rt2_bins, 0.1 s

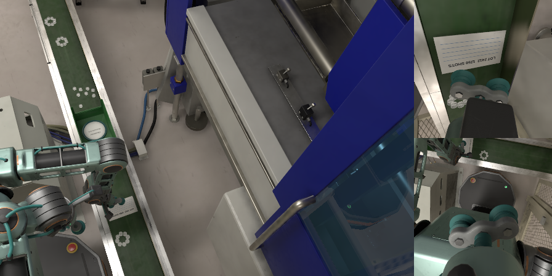R 278 -34 786, 10 14 -99, 42 -90 -8, 40. L 410 208 83, 40 -5 -91, 90 -19 40, 40. Camera 355 -349 1723, 29 38 -88, 91 -39 13

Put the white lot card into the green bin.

0 128 128 128 128 128 128 0 128 127 126 130 131 128 255
